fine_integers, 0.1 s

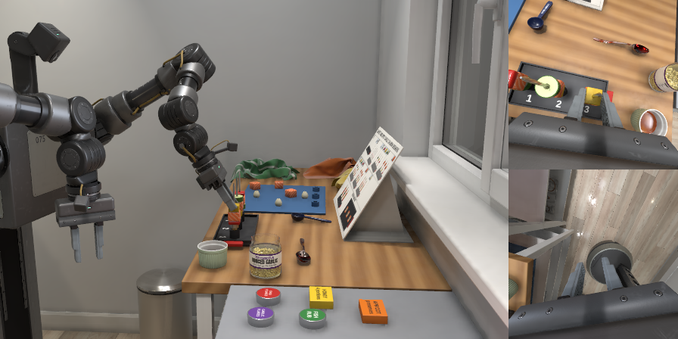R 400 -268 102, 0 0 -100, -71 -71 0, 32. L 564 159 108, 51 13 -85, 24 -97 -1, 27. Base. Camera 1056 -1172 511, -30 93 -21, 95 31 0
40004,-26811,10212,29012,-12030,-12,3221,56414,15896,10844,-29319,-3558,-8377,2731,0,0,0

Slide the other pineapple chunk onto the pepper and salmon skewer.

39999,-26802,10224,29010,-12029,-14,3221,56410,15889,10828,-29337,-3585,-8491,4131,-3,-3,-4
